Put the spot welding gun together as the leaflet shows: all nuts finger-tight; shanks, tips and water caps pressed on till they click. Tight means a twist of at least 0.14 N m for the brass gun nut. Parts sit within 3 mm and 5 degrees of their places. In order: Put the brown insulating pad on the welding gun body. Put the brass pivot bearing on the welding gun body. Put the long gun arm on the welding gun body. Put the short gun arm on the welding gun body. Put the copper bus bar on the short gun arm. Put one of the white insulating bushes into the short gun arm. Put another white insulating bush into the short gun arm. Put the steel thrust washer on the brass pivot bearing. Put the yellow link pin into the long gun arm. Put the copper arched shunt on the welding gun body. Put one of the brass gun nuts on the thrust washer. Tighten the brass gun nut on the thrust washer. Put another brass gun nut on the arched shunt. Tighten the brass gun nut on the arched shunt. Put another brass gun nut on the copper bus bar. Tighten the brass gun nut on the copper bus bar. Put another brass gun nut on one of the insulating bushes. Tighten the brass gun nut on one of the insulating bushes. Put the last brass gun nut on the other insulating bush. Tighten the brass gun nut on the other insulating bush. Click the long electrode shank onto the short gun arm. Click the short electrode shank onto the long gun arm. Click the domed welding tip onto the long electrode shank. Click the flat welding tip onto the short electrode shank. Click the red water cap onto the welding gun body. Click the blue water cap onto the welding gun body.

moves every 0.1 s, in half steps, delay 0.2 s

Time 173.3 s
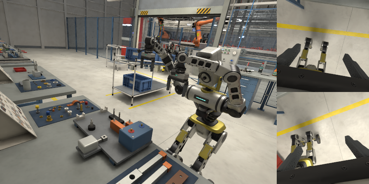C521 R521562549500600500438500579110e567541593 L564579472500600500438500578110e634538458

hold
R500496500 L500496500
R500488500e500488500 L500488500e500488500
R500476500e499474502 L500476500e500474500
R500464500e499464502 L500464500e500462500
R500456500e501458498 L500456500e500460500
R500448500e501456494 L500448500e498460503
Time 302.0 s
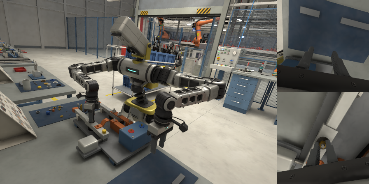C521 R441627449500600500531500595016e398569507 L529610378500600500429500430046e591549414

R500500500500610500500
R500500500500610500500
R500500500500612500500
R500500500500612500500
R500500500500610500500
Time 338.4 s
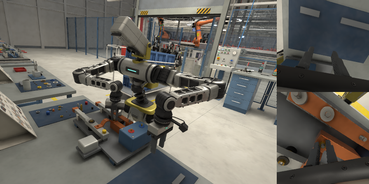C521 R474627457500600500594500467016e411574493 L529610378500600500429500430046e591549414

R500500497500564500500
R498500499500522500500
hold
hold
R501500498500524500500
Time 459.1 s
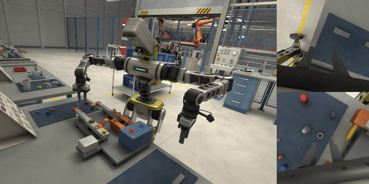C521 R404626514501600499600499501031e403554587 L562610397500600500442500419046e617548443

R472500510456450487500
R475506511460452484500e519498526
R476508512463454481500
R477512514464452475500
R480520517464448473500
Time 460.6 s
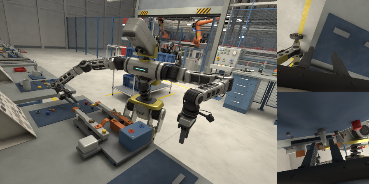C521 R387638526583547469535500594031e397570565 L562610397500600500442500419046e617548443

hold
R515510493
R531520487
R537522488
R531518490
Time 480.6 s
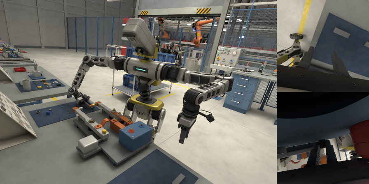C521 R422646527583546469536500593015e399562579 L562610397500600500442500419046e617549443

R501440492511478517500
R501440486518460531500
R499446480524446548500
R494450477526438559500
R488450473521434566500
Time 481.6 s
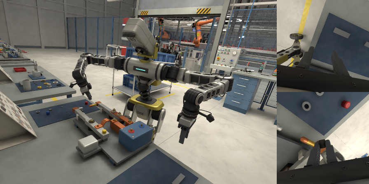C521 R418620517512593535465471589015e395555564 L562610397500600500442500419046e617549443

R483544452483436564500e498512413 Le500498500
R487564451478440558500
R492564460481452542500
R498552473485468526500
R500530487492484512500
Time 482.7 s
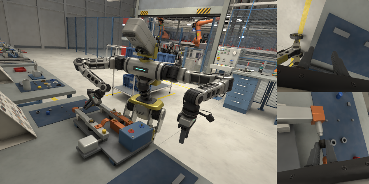C521 R414634501436577499439450561015e395562539 L562610397500600500442500419046e617548443

R488500489
R491498489
R491498489
R484498484
R479498478
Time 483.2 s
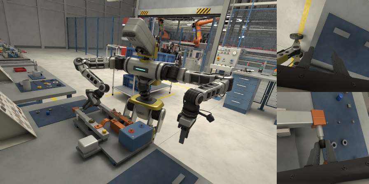C521 R413634500436577499439450561015e395562539 L562610397500600500442500419046e617548443

R475498474
R475498474
R483498483
R491498492
R499498498
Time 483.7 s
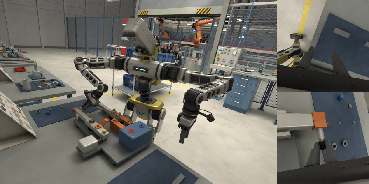C521 R412634499437578500438450561015e395561539 L562610397500600500442500419046e617548443

R500498500
R500498500
hold
hold
R511500509
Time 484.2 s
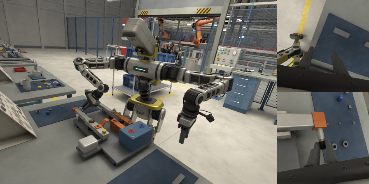C521 R412634499436577499439450561015e395562539 L562610397500600500442500419046e617548443

R518500519500500500500
R519500520
hold
hold
hold
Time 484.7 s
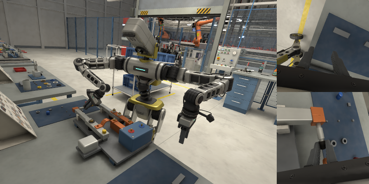C521 R414634501436577498439450562015e395563539 L562610397500600500442500419046e617548443

hold
hold
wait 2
R499500498
R496500498
R496500495
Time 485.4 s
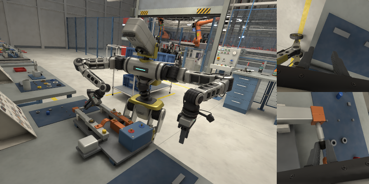C521 R414634501436577499439450561015e395563539 L562610397500600500442500419046e617548443

R495500494
R495500494
R496498495
R497498497
R497500497
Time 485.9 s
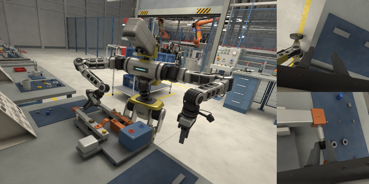C521 R413634500436577499439450561015e395562539 L562610397500600500442500419046e617548443

hold
hold
hold
R500498500503502497500
R500498500506506495500
R501498502509508492500
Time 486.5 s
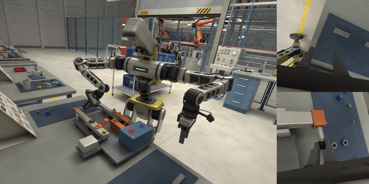C521 R412634500436577499439450561015e395562539 L562610397500600500442500419046e617548443

R501500502509508489500
R500500500509508489500
R501500502511508491500
R501500502509506492500
R500500500506506492500
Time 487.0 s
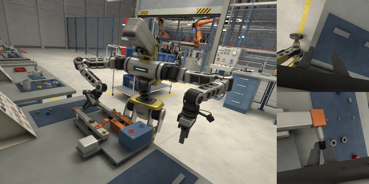C521 R413634500443582510439450562015e395561538 L562610397500600500442500419046e617548443

R500500500503504495500
hold
hold
hold
R499498498
hold
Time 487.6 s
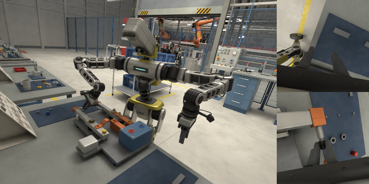C521 R413634500447584516439450562015e395560538 L562610397500600500442500419046e617548443

R496500495
R495500494
R495500494
R492500494
hold
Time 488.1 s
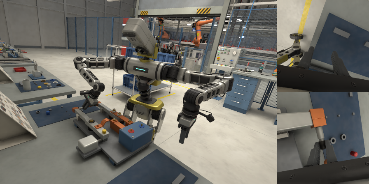C521 R413634499448584516439450561015e395560538 L562610397500600500442500419046e617548443

R500500500500500500500
hold
hold
hold
hold
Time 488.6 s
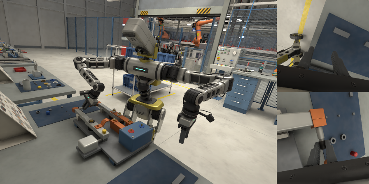C521 R413634499448584516439450561015e395560538 L562610397500600500442500419046e617548443

hold
R499500498498500501500
hold
R497500497
R495500494
R494498492
R491498489
R487500487
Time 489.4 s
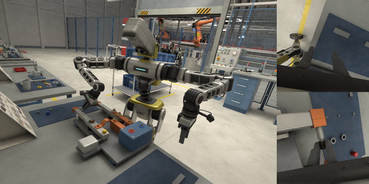C521 R413634499448584516439450561015e395560538 L562610397500600500442500419046e617548443

R484500484
R483498483
R484500484
R484500484
R483500483
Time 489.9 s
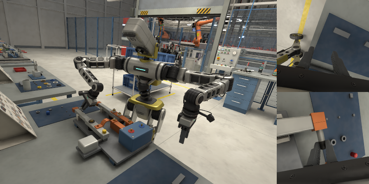C521 R411634498449584517439450561015e395560538 L562610397500600500442500419046e617548443

hold
R484500484
R492500494
R501500502
R503500503
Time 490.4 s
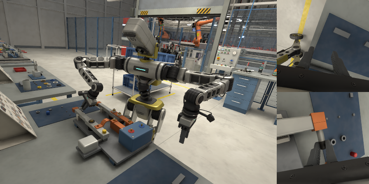C521 R411634498449584517439450561015e395560538 L562610397500600500442500419046e617548443

hold
hold
R501500502501500502513
hold
hold
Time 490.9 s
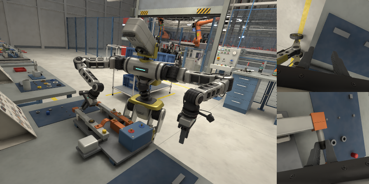C521 R411634498447583516439450562028e395560538 L562610397500600500442500419046e617548443

hold
R507490499
R519472495
R524456498500504497510
R525448511498514494500
R511456538494532487500
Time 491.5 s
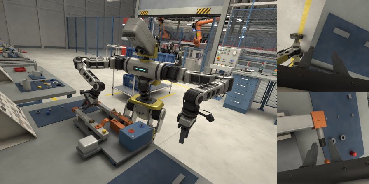C521 R414629498447583516439450562028e395558537 L562610397500600500442500419046e617548443

R491474573489552478500
R477498595484566474500
R472524601480572475500
R471542600476574478500
R469548597473574481500
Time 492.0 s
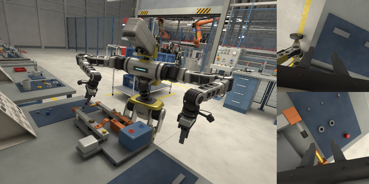C521 R413623515472593524466467588038e396556568 L562610397500600500442500419046e617548443

R466550593470572486500
R466548591470570492500e593494631 Le499500498
R470538577475558495500e585494596
R478528555480542498500e563496562
R486518533489526499500e538496536
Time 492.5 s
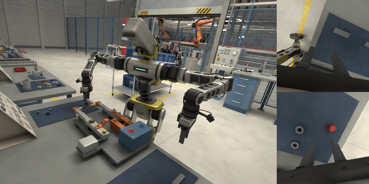C521 R404637542499600505533496594038e417555605 L562610397500600500442500419046e617548443

R493506514496512501500e516502513
hold
hold
hold
R500520500
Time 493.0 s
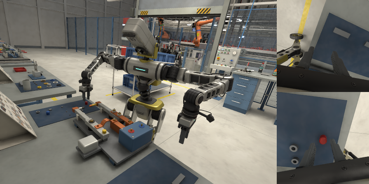C521 R402639547499600500544501590038e423554610 L562610397500600500442500419046e617548443

R497538500502498499500
R497540500
R500534500
R501520502
hold
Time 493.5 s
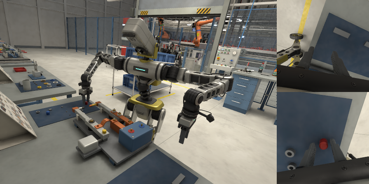C521 R402647547500600500543500590038e418555606 L562610397500600500442500419046e617548443

R500500500
R500500500499502498462
hold
R500500500500500500500
hold
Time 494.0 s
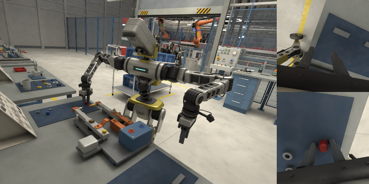C521 R402648547500600500544500590020e418555606 L562610397500600500442500419046e617548443

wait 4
R501500502
hold
hold
hold
R502476499
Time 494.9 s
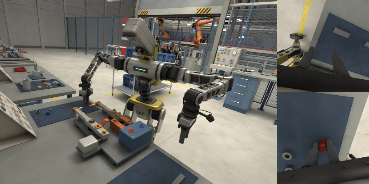C521 R402648547500600500544500590020e418555606 L562610397500600500442500419046e617548443

R505450493e521502519
R514436476e513506513
R523430455
R535424432
R543422417
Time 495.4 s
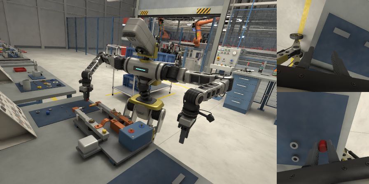C521 R405635542500600500544500590020e420555608 L562610397500600500442500419046e617548443

R548422411
R549426409500500500500
R555434407
R564442405
R570456403
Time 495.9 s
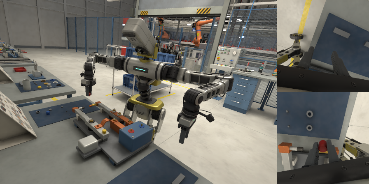C521 R418614517499600500544500590020e403555588 L562610397500600500442500419046e617548443

R575468403e459472352
R582480405e479468343
R588490406e497474341
R589498407e514484348
R589500407e532490354
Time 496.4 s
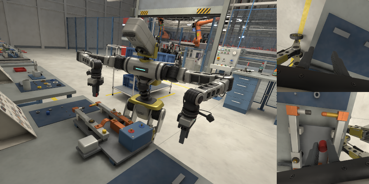C521 R440606491499600500544500590020e394548546 L562610397500600500442500419046e617548443

R589502407e545492363
R589502407
R588504406
R587506404
R587508404
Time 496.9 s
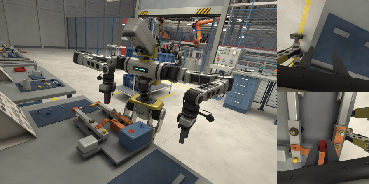C521 R465606465499600501544500590020e407546508 L562610397500600500442500419046e617548443

R585512403
R581516401
R579518401
R576522400
R572522406
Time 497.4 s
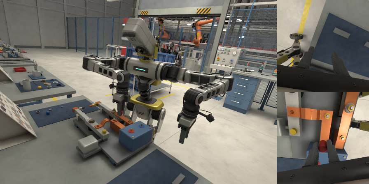C521 R488609438500600501544499590020e434549485 L562610397500600500442500419046e617548443

R555518425
R536514446
R515508472
hold
hold
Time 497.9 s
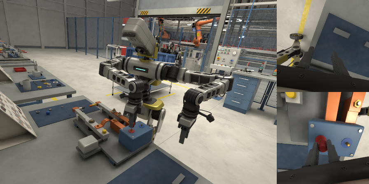C521 R502613421500600500544500590020e457553477 L562610397500600500442500419046e617548443

hold
R499502498
hold
R499504498
R496508495
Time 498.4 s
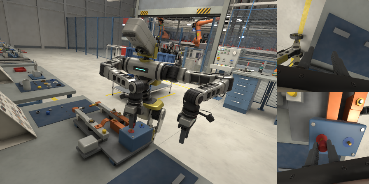C521 R502613421500600500544500590020e457554477 L562610397500600500442500419046e617548443

R496512495
R497514497
R499516498
R500518500
R500522500
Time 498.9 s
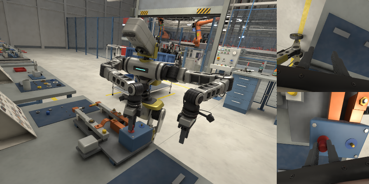C521 R501616420500600500544500590020e457555477 L562610397500600500442500419046e617548443

R499522498
R499516498
R500516497
R500510497
R500500497
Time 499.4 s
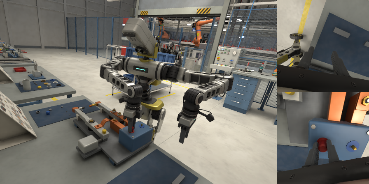C521 R501619420500600500544500590020e457557477 L562610397500600500442500419046e617548443

R500496497
hold
hold
R500500500500500500500
hold
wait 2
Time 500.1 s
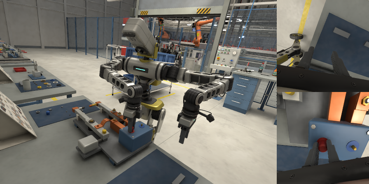C521 R501619420500600500544500590020e456556477 L562610397500600500442500419046e617548443

R500500500500500500513
hold
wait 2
R500490500
R500466497
R500442497
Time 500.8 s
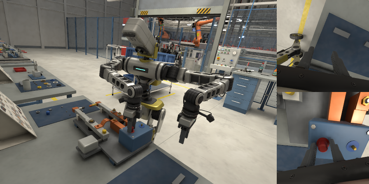C521 R501618420500600500544500590033e456556477 L562610397500600500442500419046e617548443

R500432500
R490432506500500500504
R466438515
R438450528
R408474543
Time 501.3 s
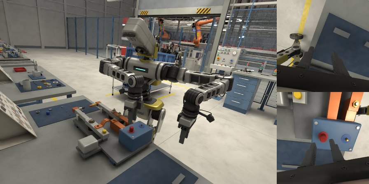C521 R499602421500600500544500590037e452547478 L562610397500600500442500419046e617548443

R392494551
R386502554
R384504555
R384504555
R384502555
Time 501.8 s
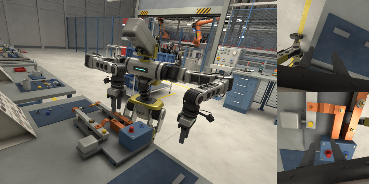C521 R472597434500600499544501590037e423545492 L562610397500600500442500419046e617548443

R386502554
R387502555
R387502555
R386500554
R387500552
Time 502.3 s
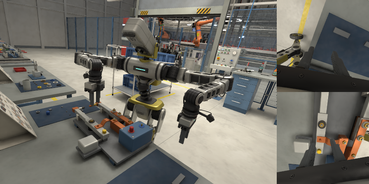C521 R440597449501600499544500590037e403547515 L562610397500600500442500419046e617548443

R387500552
R387502552
R387506552e482502572
R387516552e487504566
R390526550
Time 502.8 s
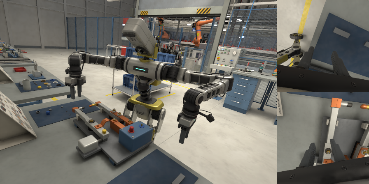C521 R409598464501600500544500590037e395549537 L562610397500600500442500419046e617548443

R395542549
R401556546
R407570544
R412580542
R416584539
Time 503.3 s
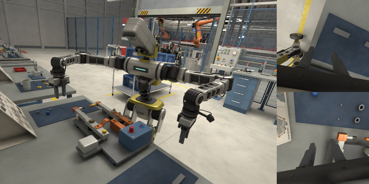C521 R379609478501600500544500590037e393554549 L562610397500600500442500419046e617548443

R420586535
R424586534
R432578531
R447558524
R469536513
